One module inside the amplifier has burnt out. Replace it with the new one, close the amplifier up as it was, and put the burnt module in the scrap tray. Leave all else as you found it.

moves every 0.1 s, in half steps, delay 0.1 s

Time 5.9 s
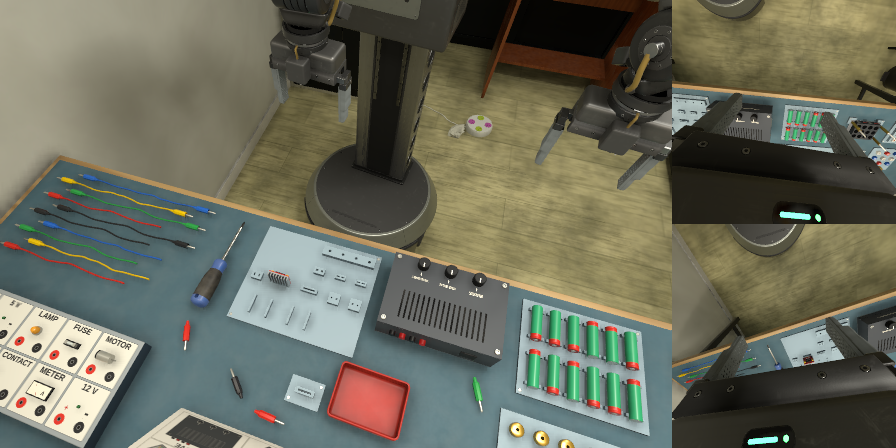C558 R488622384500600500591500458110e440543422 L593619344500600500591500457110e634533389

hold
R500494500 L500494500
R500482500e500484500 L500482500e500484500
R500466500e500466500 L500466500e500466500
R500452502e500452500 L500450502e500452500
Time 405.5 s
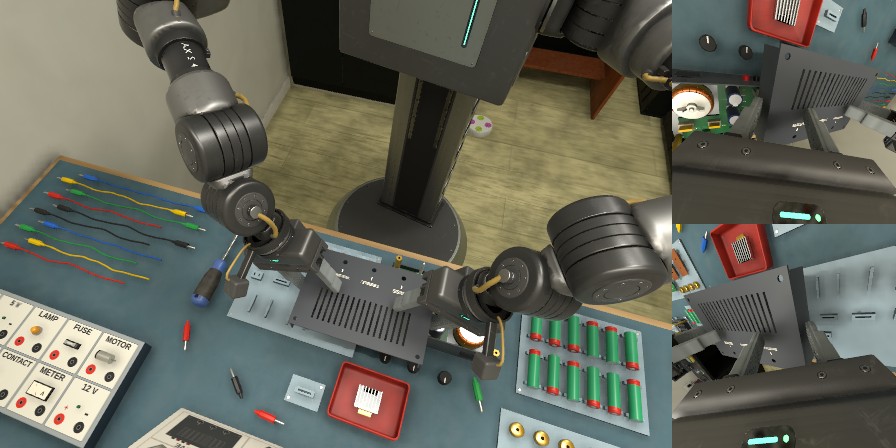C558 R493649310544589485415546527059e441569378 L530649298455588514416453528059e621574301

R574494501 L508492519
R574494501 L510492519
R576494501 L510494519
R576496501 L510494519
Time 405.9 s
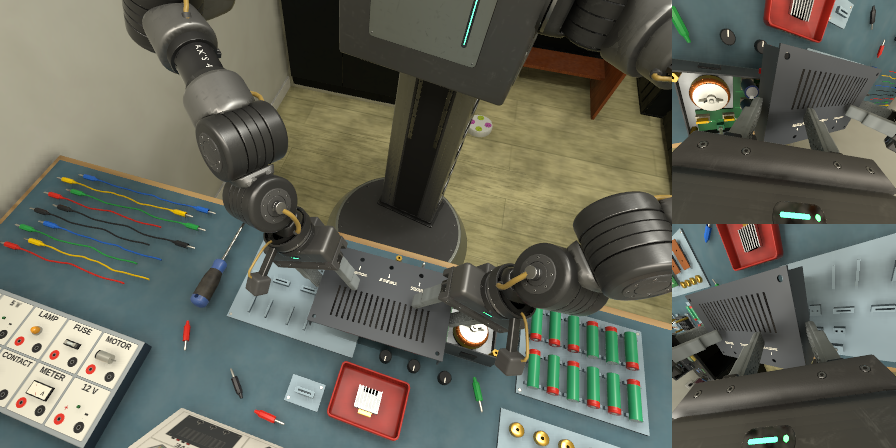C558 R500649311544589485416546527059e443569377 L537649299455588514416453528059e628574302

R574498501e513514492 L510494517
R572498503 L510494519e535506514
R572494503 L508494517
R574492501 L508494517
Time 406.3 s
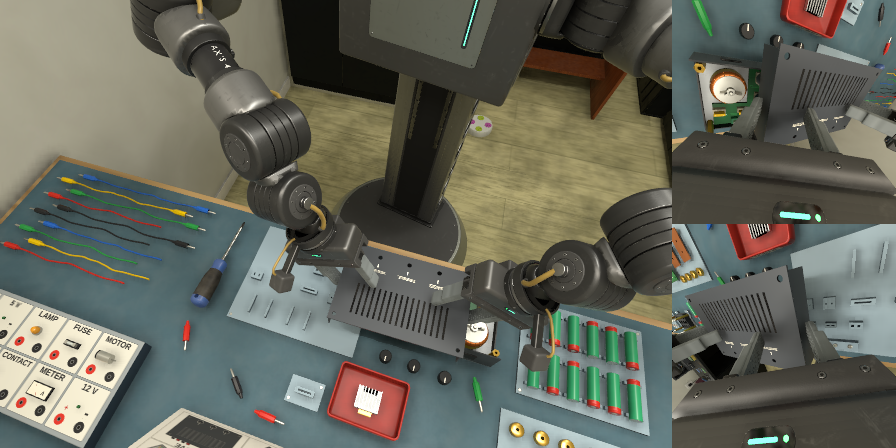C558 R508649312544589485416546527059e446569375 L545649300455588514416453528059e635575305

R574492503 L508494517
R574492503 L508492517
R576492505494498485500 L510492517
R576494505 L510492517
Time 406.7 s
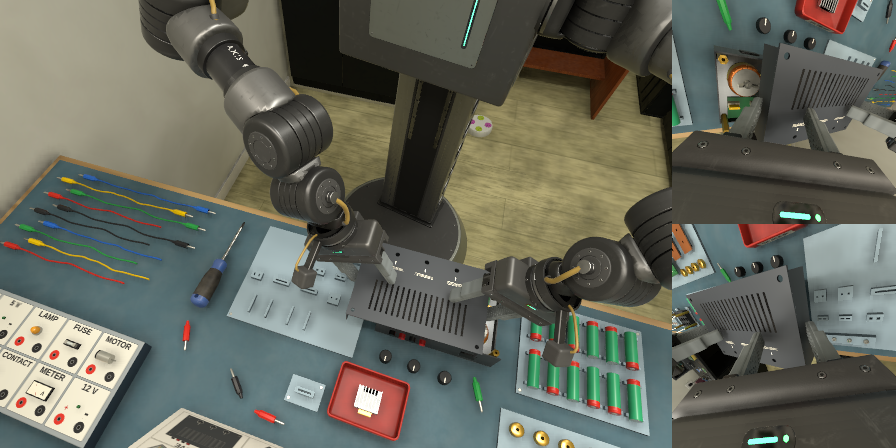C558 R515649313544589485415546527059e449569373 L552649301455588514416453528059e642575308

R576494505 L510492517
R574494503 L508492517
R570494502 L504492517
R564494502 L500494516
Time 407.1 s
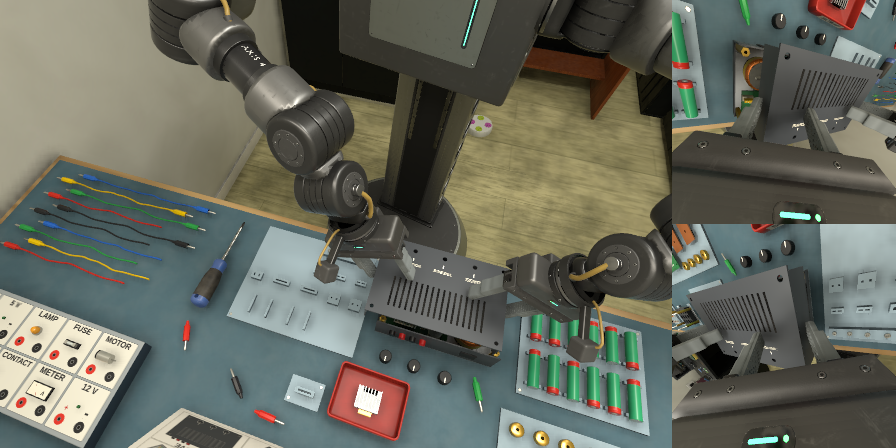C558 R523649315544589485416546527059e453570372 L560649303455588514416453528059e649575311

R558494501 L492494515
R552494500 L486494512
L480494512
hold
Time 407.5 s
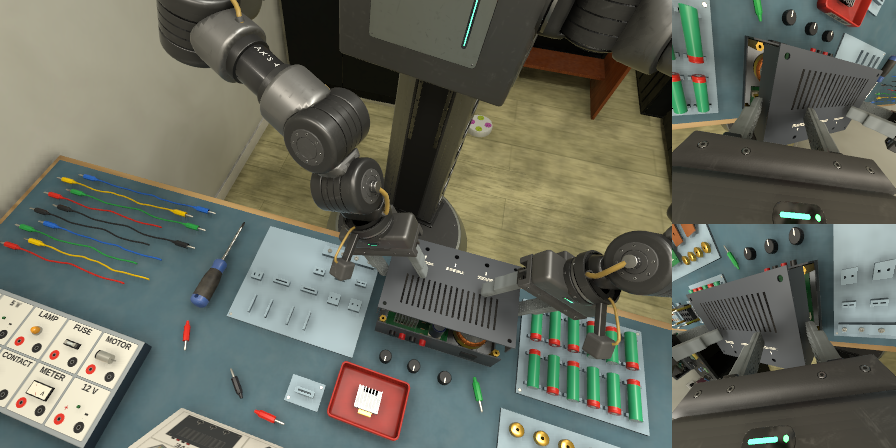C558 R527649316544589485416546527059e455570371 L564649303455588514416453528059e653576314

R537494496
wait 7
R535498494 L471496509
R535502494 L471500509
R535508494 L471506509
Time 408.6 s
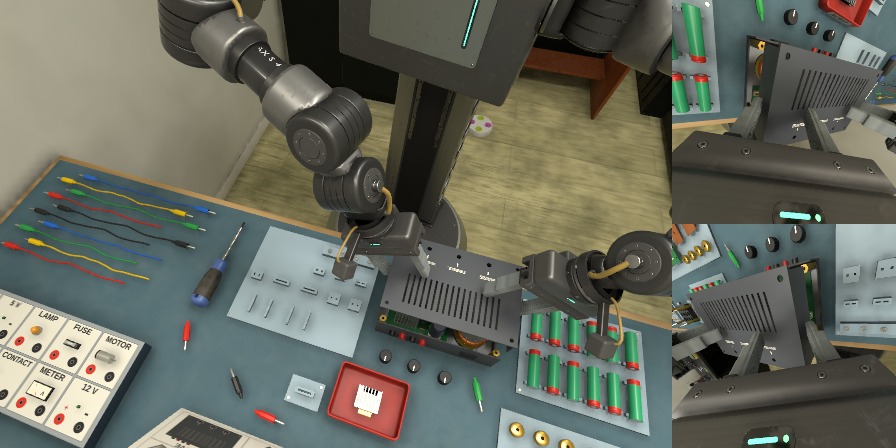C558 R528649316544589485416547527059e455570371 L565649303455588514416453528059e654576314

R535512494 L471510509
R535514494 L471512509
R537514494 L471514509
R537512494 L471512509503502512500
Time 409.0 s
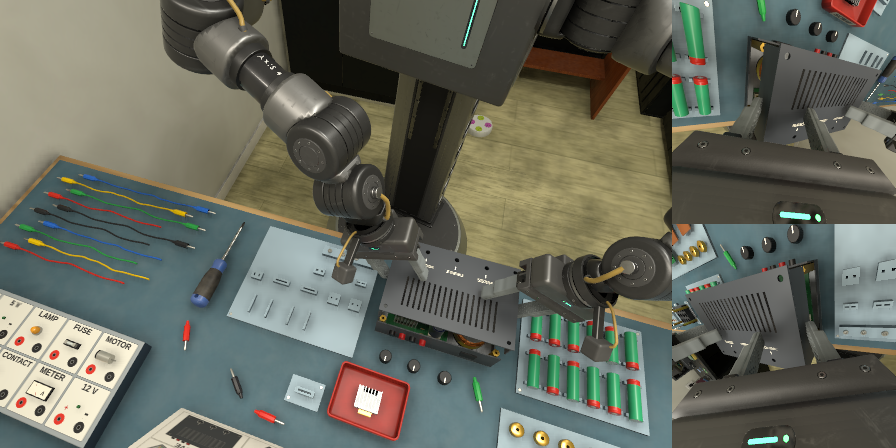C558 R527652316544589485416547527059e456572370 L565652303455588514416453528059e653577314

R539508493 L471506509
R537504492 L471502509
R537500494 L471498509
L471496509
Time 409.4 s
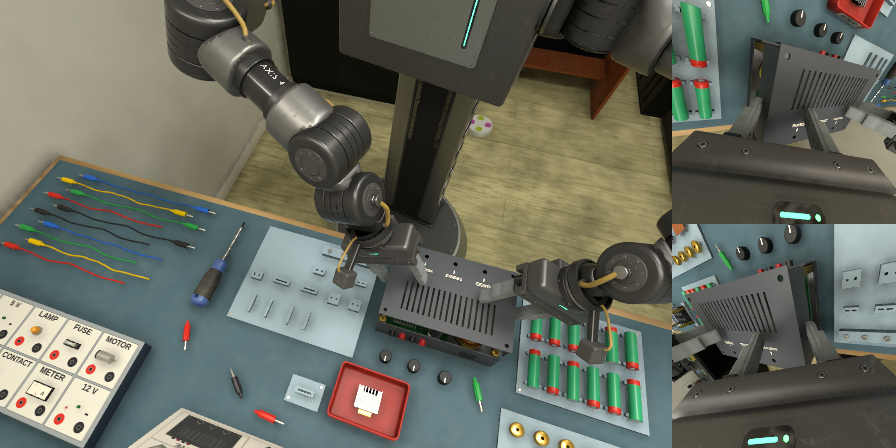C558 R528655315544589485416546527059e456574370 L565655303455588514416453528059e653578313

hold
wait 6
R537494496 L471496511
R537496496 L470498513
L470498513
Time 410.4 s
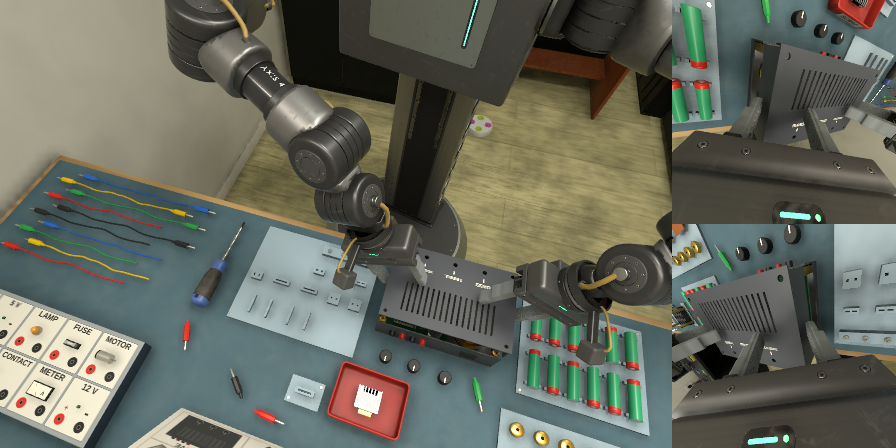C558 R528655315544589485416547527059e456575370 L565655303455588514416453528059e653579313

R536496498
L471496511
hold
L471494511
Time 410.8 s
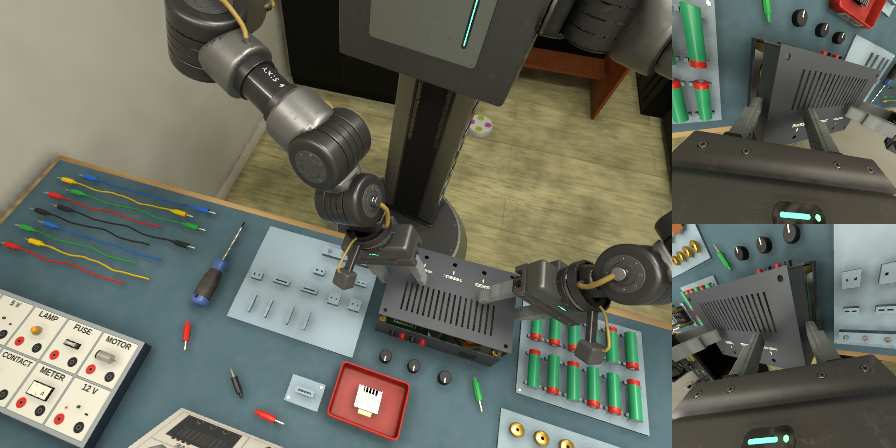C558 R528656315544589485416546527059e456575370 L565656303455588514416453528059e653579313

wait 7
R537496494 L471496511
R535498494 L471498511
R537500496 L471500511
R537500496 L471500511
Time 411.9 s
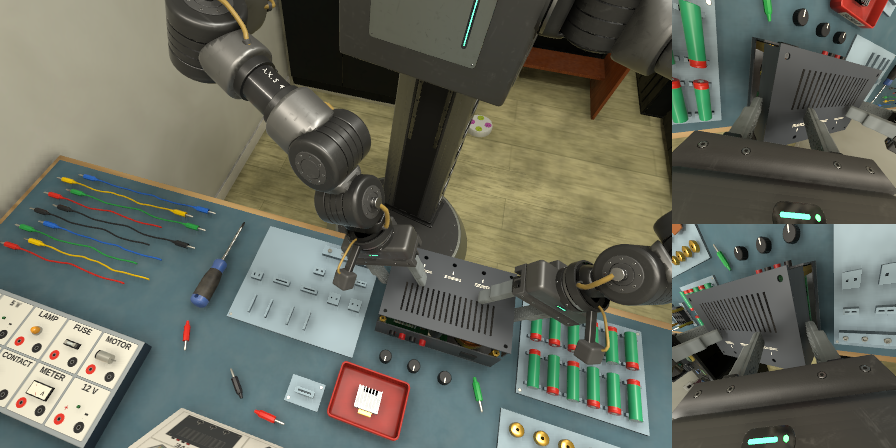C558 R528656315544589485416546527059e456575370 L565656303455588514416453528059e653579313

R537500496 L470502513
R537500496 L470500513
L471498511
R537498496 L471496511
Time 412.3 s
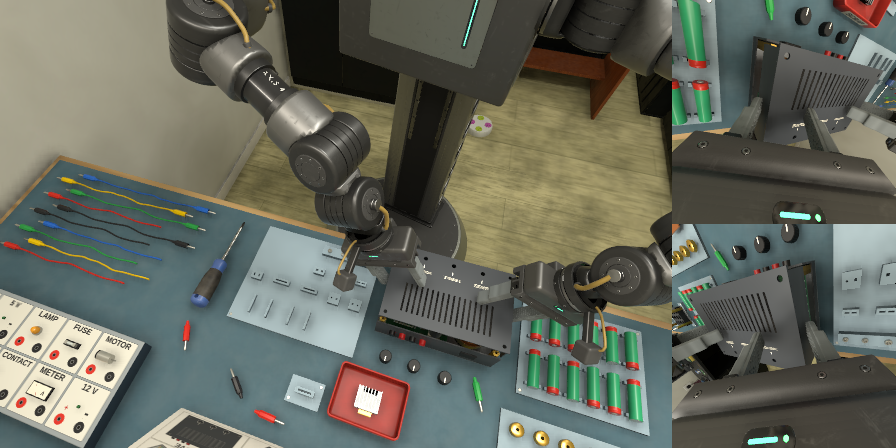C558 R528657315544589485416546527059e456576370 L565658303455588514416453528059e653580313

hold
hold
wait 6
R537496496 L469496508
R537498496 L469498510
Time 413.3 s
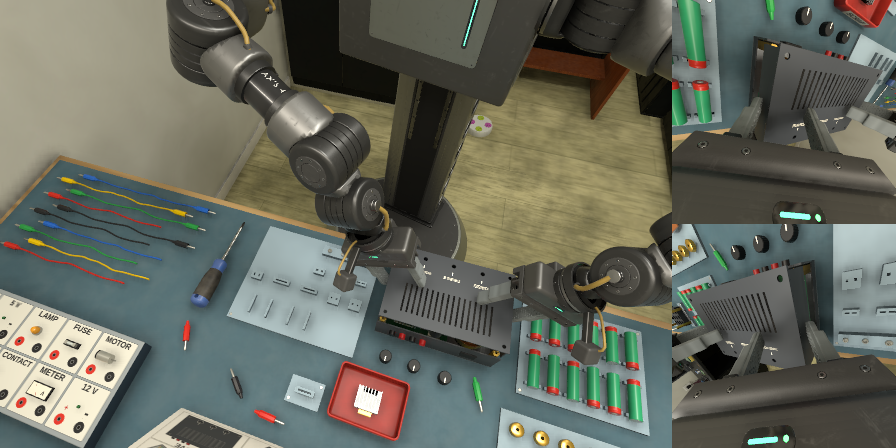C558 R528658316544589485416547527059e456576370 L565658303455588514416453528059e653580313

R537502494 L469502510
R537506494 L469504510
R539506495 L469504508
R539504495 L469502508
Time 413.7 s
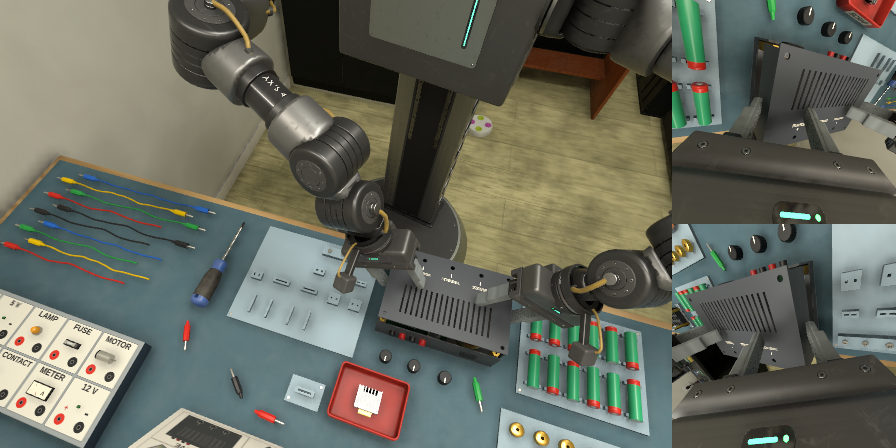C558 R528660316544589485416546527059e457578369 L565660303455588514416453528059e652581313

R539500495 L469500510
R539500495 L469498510
L469496510
hold
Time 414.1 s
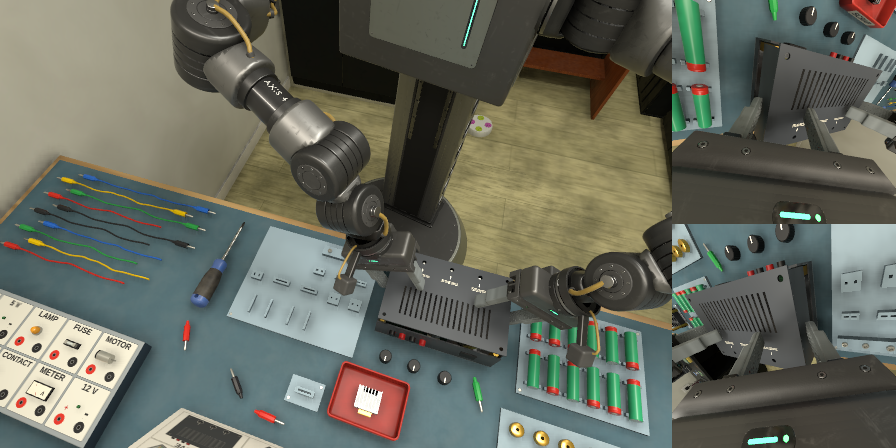C558 R528661315544589485415546527060e457579369 L565661303456589514416454528059e652581313

hold
hold
hold
R539494495496498483500
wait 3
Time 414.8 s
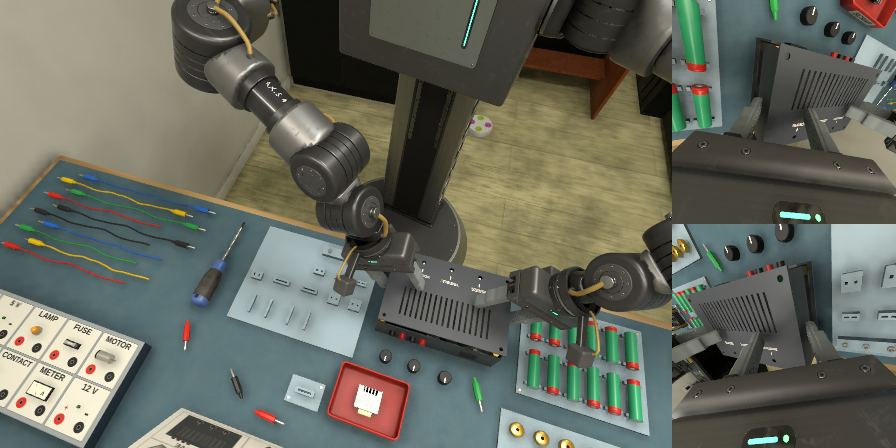C558 R528661315544589485416546527060e457579369 L565661303456589514416454528059e652581313

R537494496 L469496510
R537496496 L469498510
R537500496 L469502508
R537502494 L469504508
R537504494 L469506508e497506496
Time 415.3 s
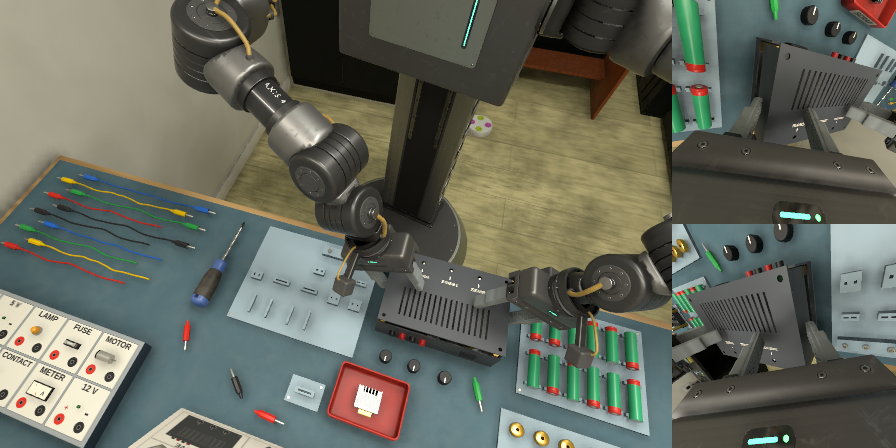C558 R528662315544588485416547527059e457580369 L565662303456588514416453528059e652582313

R537504496 L471504511
R537502496 L471502511
R537500496 L471502511
R539500497 L469502508
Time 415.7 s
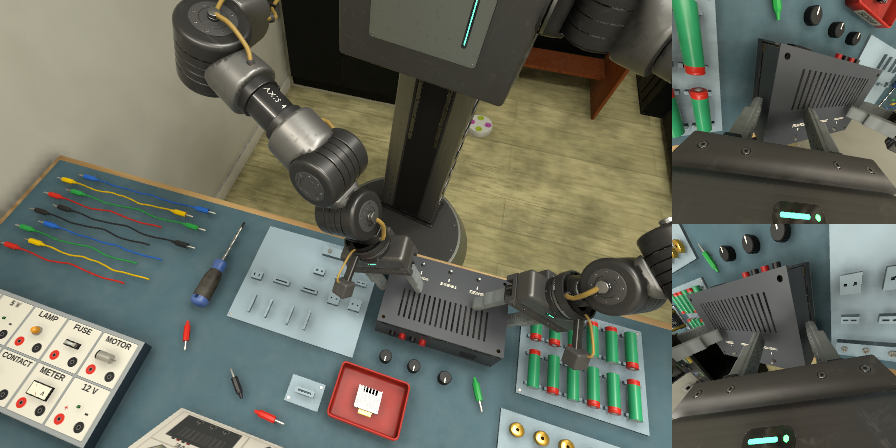C558 R528664315545588485416547527059e457581369 L565664303455588514416453528059e651582312

hold
hold
R539494497 L469494510
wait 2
R539494497
